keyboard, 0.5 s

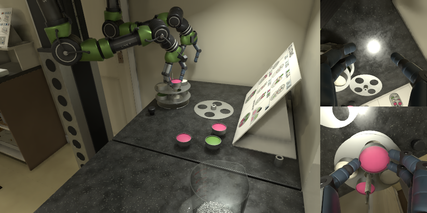R 43 360 900, 0 100 0, -82 0 -58, 45, tips 0 -31 145, 12 32 147, -12 30 147. L 130 341 1115, 0 100 0, 94 0 33, 59, tips 0 39 145, 12 -37 146, -12 -38 146. Base. Camera 1353, -4 48 88, 100 7 0

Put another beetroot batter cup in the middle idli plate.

R> d1 f13 s1 k1 j1 x15
